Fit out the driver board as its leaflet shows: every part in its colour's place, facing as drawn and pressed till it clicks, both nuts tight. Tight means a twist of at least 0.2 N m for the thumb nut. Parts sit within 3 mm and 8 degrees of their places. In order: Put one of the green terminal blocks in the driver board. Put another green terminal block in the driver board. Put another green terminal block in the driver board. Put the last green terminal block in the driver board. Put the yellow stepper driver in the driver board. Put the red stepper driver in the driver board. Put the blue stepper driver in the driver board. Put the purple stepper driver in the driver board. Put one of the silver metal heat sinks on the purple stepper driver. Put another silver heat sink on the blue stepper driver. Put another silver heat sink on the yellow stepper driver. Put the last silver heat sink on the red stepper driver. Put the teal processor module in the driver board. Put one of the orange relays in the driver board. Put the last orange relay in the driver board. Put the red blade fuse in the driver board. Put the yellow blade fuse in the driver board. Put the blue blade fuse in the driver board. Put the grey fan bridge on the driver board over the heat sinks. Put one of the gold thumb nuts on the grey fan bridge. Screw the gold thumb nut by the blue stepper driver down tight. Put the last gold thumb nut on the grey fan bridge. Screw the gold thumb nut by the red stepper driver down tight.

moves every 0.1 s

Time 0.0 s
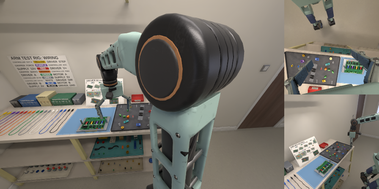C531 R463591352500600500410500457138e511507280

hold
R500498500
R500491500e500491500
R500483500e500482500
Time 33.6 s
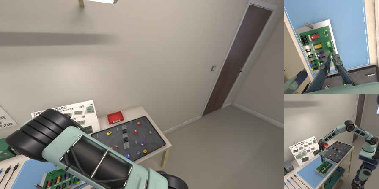C531 R380668324500600501457500590011e443549287

R500506500
R500504500
hold
hold
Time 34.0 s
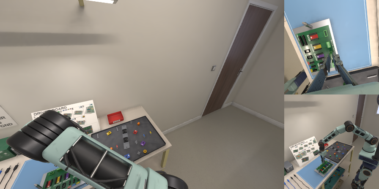C531 R380670324500600501457499590011e443550287

hold
hold
R500501500
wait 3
R500501500499500499500
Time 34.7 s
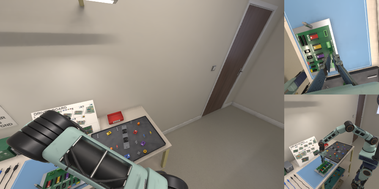C531 R380670324500600501457500590011e443550287

R500504500
R500507500
R500507500
R501506500
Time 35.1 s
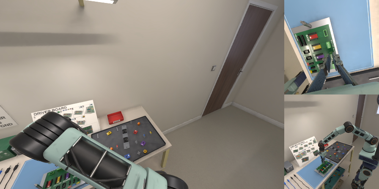C531 R380673324501600500457501590011e442552288

R502505501
R500503500
R498504499
R498505499
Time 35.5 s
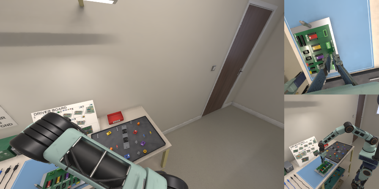C531 R380673324501600500457501590011e441553288

R499506499500500499500
R500508499
R501510500
R501513500
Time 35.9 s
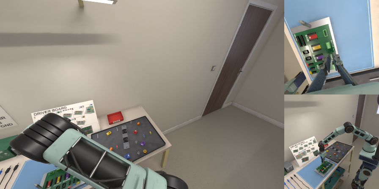C531 R379673325501600500457500590011e441553288

R500514500
hold
hold
R500506500
R500499500
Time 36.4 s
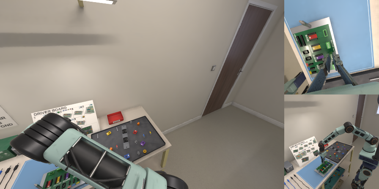C531 R379673324501600500457500590011e441553288

R500498500
hold
hold
R500498500500500499510
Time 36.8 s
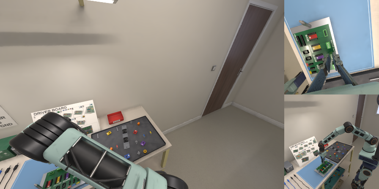C531 R380673324501600500457501590011e442552288

R500498500500500499508
hold
hold
hold
hold
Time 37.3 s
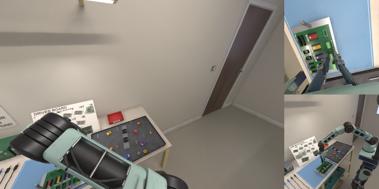C531 R380673324502600500457501590019e441553288

hold
hold
R500500499
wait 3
R501488500
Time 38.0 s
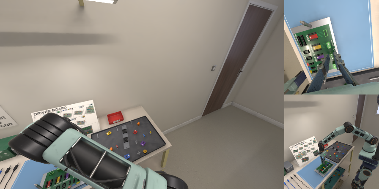C531 R380673324502600500457501590019e441553288

R503476502
R509471506500497501500
R516475510500493500505
R523485514500488500500
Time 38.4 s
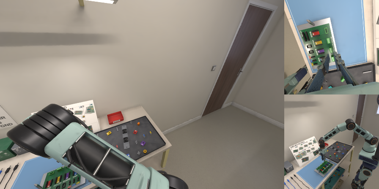C531 R384662326501600500452500588022e447545288

R527494518500485500506
R531500520500483500500
R533503522500482500503
R534504522500483500500
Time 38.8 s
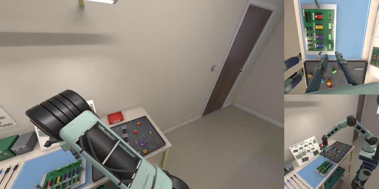C531 R397661335500600500432500573031e454538293

R534504523500483499504
R535504522500483499500
R534505522500483500503
R532507520500483500500
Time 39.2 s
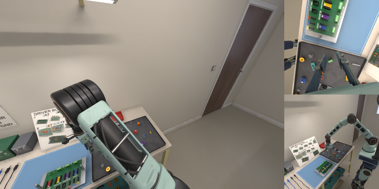C531 R412663344500600501415500553039e462534301

R527509517500484500500
R519515512500490500500
R510517506
R504513502500499499500
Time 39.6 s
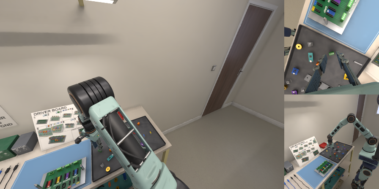C531 R421669350500600500408500540038e465535307

R500505501
hold
hold
hold
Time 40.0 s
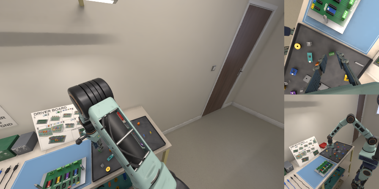C531 R421670350501600501408500539038e464536307

R500508501500501500500
R500515501500502500500
R501516501
R500513501
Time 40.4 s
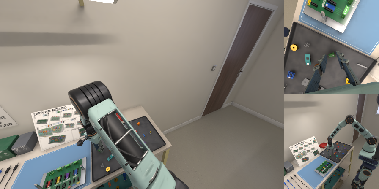C531 R421675350501600500409500541038e462539309

R500508500
hold
hold
R500500500500500500461
hold
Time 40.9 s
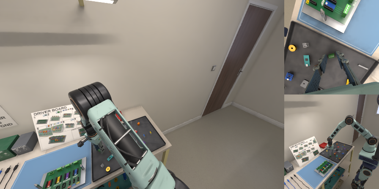C531 R421677350501600501409500541038e461540309

hold
hold
hold
hold
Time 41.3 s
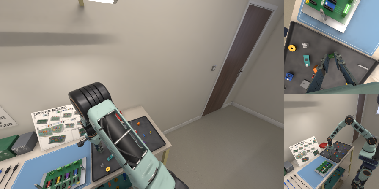C531 R421677350501600500409500541022e461540309

hold
hold
R500488500
R499475499
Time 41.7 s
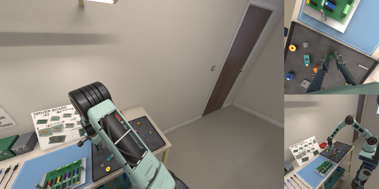C531 R421675350501600501409500541022e462539309

R495467496500499500500
R488468492500497500500e509486490
R477475487500492500500
R469484482499486499500
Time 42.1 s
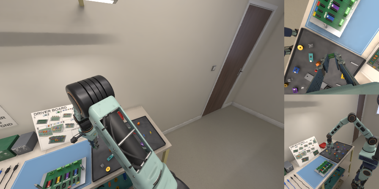C531 R416662347500600501406500535022e465533304

R461491478500483499500
R458495476500482500500
R458497475500482501500
R457497474500483501500
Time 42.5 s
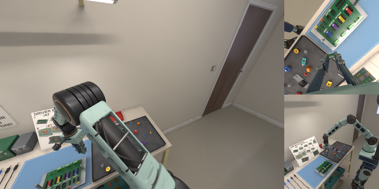C531 R398659337501600500400501509022e459537301

R457497475500483500500
R458497475500483500500
R458497475500483501500
R457497475500482501500
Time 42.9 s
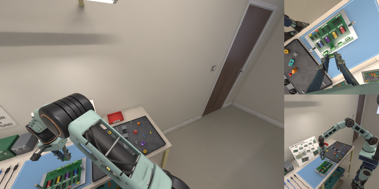C531 R380658326501600501401501483022e450545297

R459499476500483500500
R463502479500484500500
R472507484500487501500
R481513489500492501500
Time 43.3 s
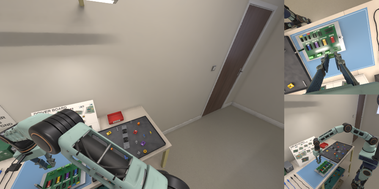C531 R364659317501600501408502461022e442556294

R488518493500496501500
R493520496
R497518498
R499513500
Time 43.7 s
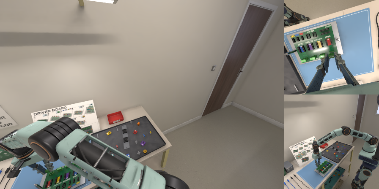C531 R360666315501600501410501457022e438563294

R500509500
R500506500
R500504500
hold
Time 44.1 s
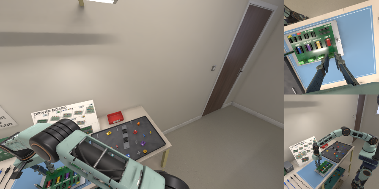C531 R360670315501600501410501457022e438564294

R500501500
hold
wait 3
R500502500499500501500
R501504501
